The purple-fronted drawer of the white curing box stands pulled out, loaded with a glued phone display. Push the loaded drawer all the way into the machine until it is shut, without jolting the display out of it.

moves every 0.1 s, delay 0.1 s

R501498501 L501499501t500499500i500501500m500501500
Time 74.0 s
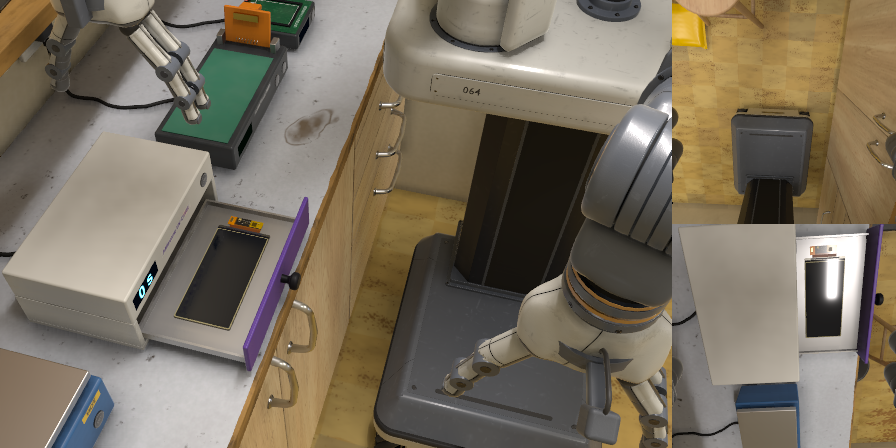C549 R451612389500600500597500474126t500425646i512574647m488574647e469561402 L544625311500600500403500526126t500575645i512426647m488426647e558571331

L499501504499502501500t500491500i500509500m500509500
L495504508499506502500t500488500i500512500m500512500
L490509514498511504500t500489500i500511500m500511500
R501499501 L485514519497515505500t500492500i500511500m500511500
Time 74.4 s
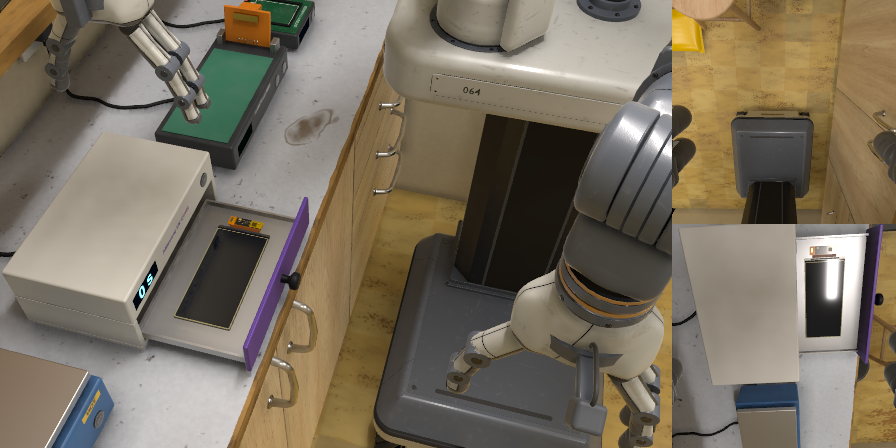C549 R451611389500600500597500474126t500425646i512574647m488574647e469561402 L543627312498600499405499531112t500565646i512436647m488436647e558572333

L482517523496518506500t500493500i500511500m500511500
L481517524496519506500t500494500i500511500m500511500
L482518524497518506500t500494500i500511500m500511500
L482518523497518506500t500494500i500511500m500511500
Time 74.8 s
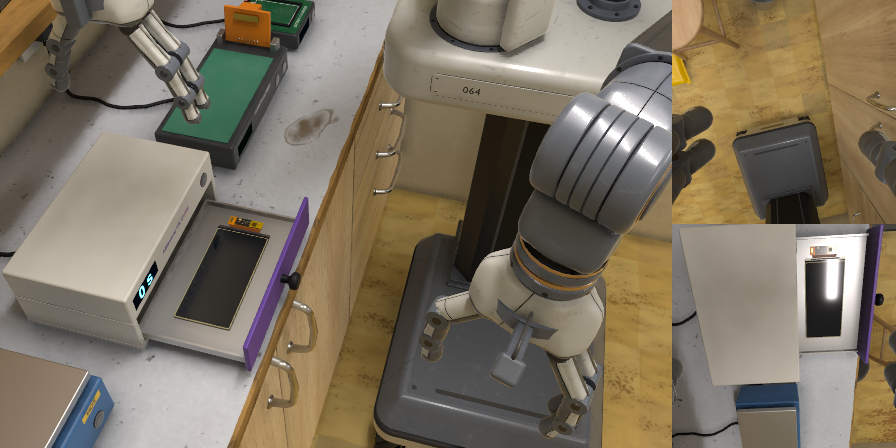C549 R451612389500600500597500474126t500425646i512574647m488574647e469561402 L535634321490599496416494554091t500557646i512449647m488449647e557578342

L481519522497519507500t500493500i500511500m500511500
L481519522496519507500t500492500i500511500m500511500
L481518522496518507500t500491500i500512500m500512500
L482518522496518506500t500491500i500512500m500512500
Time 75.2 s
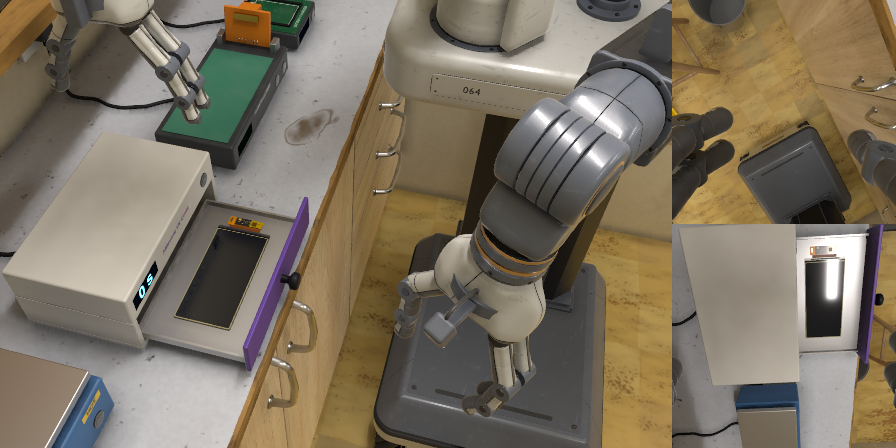C549 R451612389500600500597500474126t500425646i512574647m488574647e469561402 L527642330480598495434490574070t500548646i512462647m488462647e556586351

L482518521497518506500t500491500i500512500m500512500
L482518520497519506500t500491500i500513500m500513500
L481518521497519507500t500489500i500513500m500513500
L480518522496518507500t500488500i500513500m500513500
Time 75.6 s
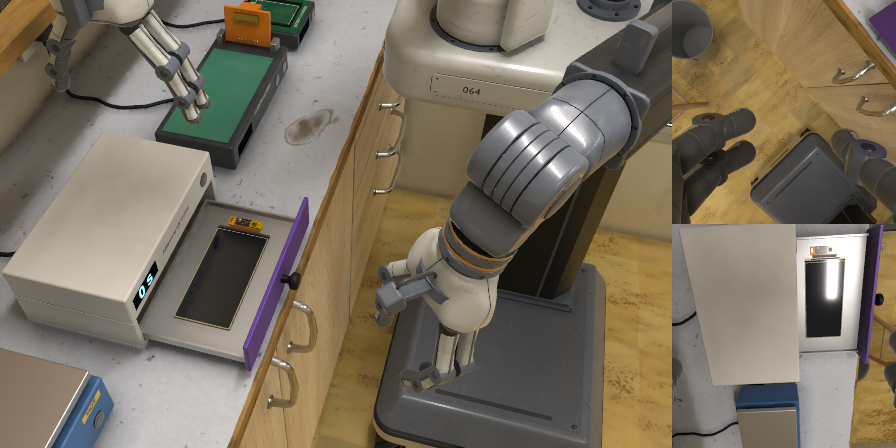C549 R451612389500600500597500474126t500425646i512574647m488574647e469561402 L519650339471596497456489589044t500537646i512476647m488476647e555594358

L480518522496518506500t500487499i500506499m500506499
L480517521497519506500t500487499i500506499m500506499
L481518520497519506500t500487500i500504500m500504500
L480519520497518507500t500488500
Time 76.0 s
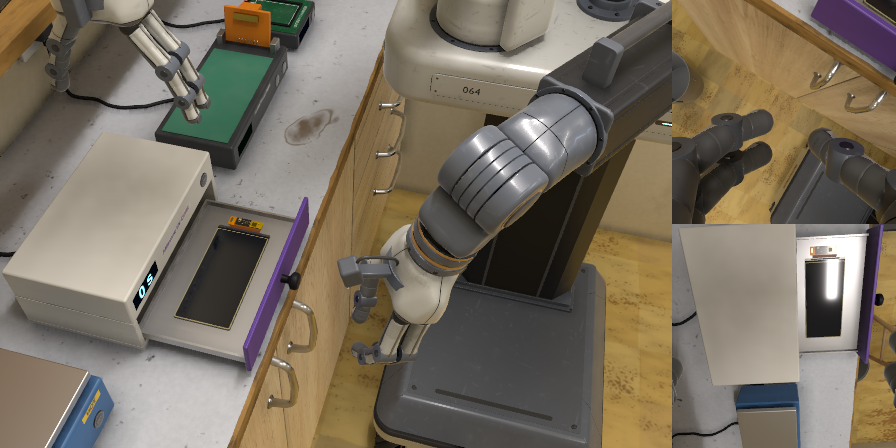C549 R451612389500600500597500474126t500425646i512574647m488574647e469561402 L510658348462593501482491598019t500522645i512486646m488486646e552602364

L479520519496518507500t500495498i500506498m500506498
L479519518496518507500t500497500i500501500m500501500
L479518515497518506500t500494498i500505498m500505498
L480517514497517505500t500488496i500508497m500508497
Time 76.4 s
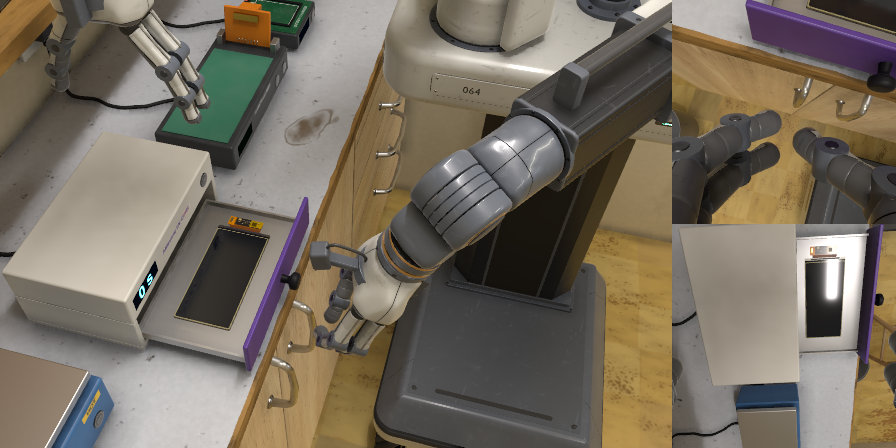C549 R451612389500600500597500474126t500425646i512574647m488574647e469561402 L501666355455589507508496600007t500514645i512490646m488490646e548610367

L483514509498513505500t500499500i500501500m500501500
L488510506498509504500t500503502i500496502m500496502
L494505502499505502500
L498501501
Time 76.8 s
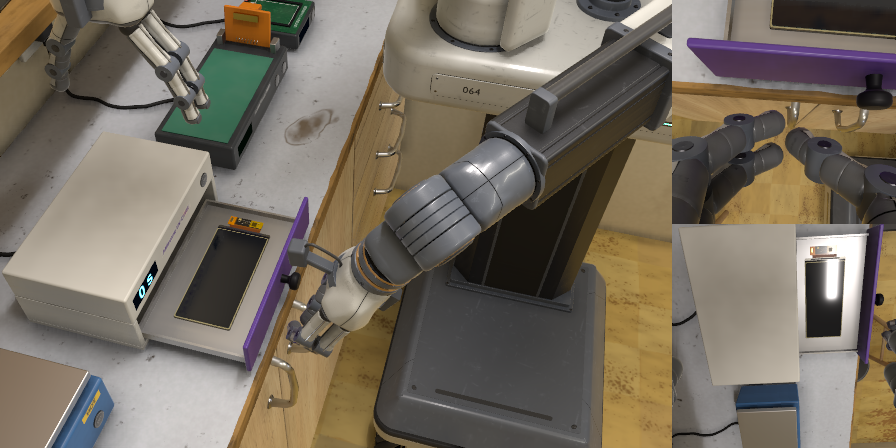C549 R451612389500600500597500474126t500425646i512574647m488574647e469561402 L494672359452587512525500597002t500511645i512491646m488491646e544617367

hold
L501498501t500501500
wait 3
L502497501
hold
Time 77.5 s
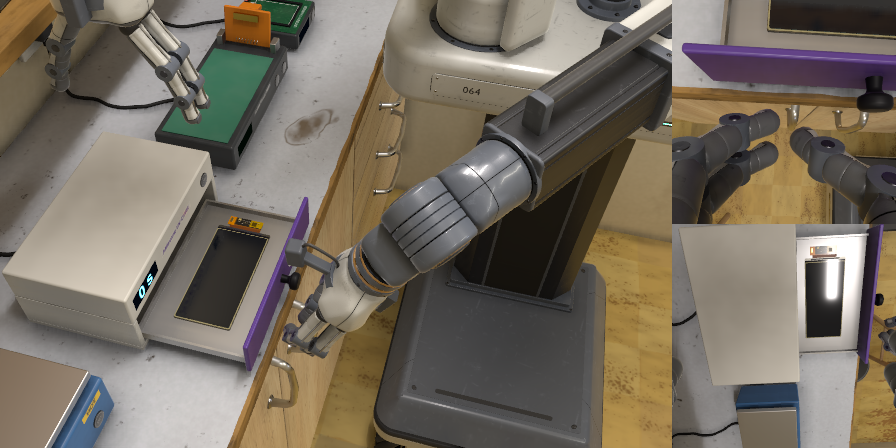C549 R451612389500600500597500474126t500425646i512574647m488574647e469561402 L494672359452587513526500597006t500512645i512489647m488489647e543617367

hold
hold
L496499501
L491499503
L487499503
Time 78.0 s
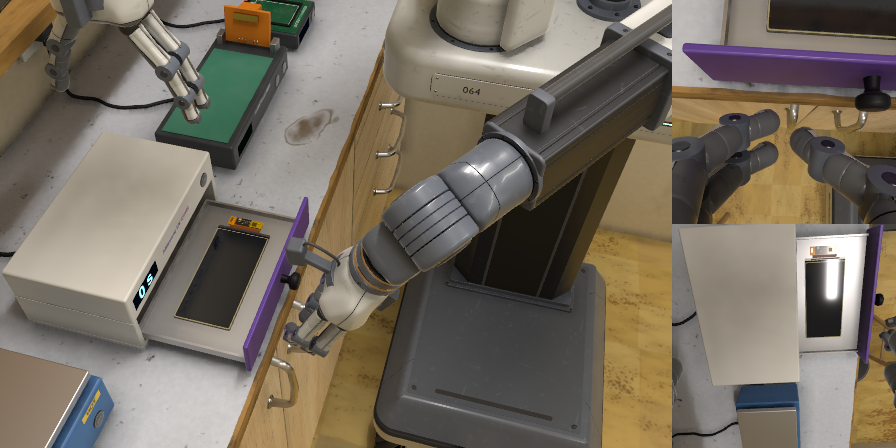C549 R451612389500600500597500474126t500425646i512574647m488574647e469561402 L493672359452587513526500597006t500512645i512489647m488489647e543617367

L487499503
L488499502
L489499503
L486498505
